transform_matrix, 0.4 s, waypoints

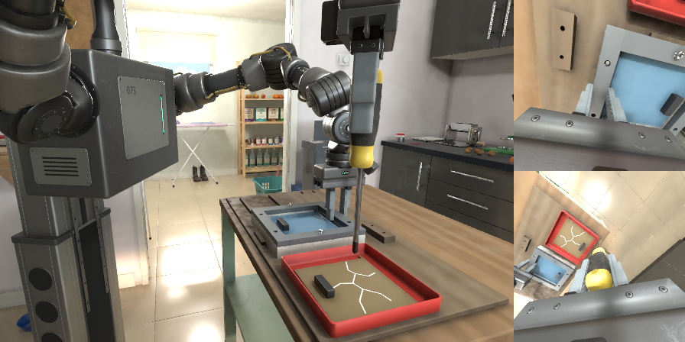R 545 -345 1196, 0 0 -100, -26 -96 0, 32. L 582 20 951, 0 0 -100, -92 -40 0, 24. Base. Camera 474 -670 1216, -12 97 -23, 99 12 0
right matrix: 0.964 -0.265 0.003 0.545 -0.265 -0.964 -0.002 -0.345 0.004 0.001 -1.000 1.196; gripper: 0.032
left matrix: 0.402 -0.916 0.003 0.582 -0.916 -0.402 0.003 0.020 -0.001 -0.004 -1.000 0.951; gripper: 0.024
base: 0.000 0.000 0.000

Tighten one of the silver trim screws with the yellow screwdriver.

right matrix: 0.964 -0.265 0.003 0.545 -0.265 -0.964 -0.002 -0.345 0.004 0.001 -1.000 1.197; gripper: 0.000
left matrix: 0.403 -0.915 0.004 0.581 -0.915 -0.403 0.003 0.019 -0.001 -0.005 -1.000 0.950; gripper: 0.039
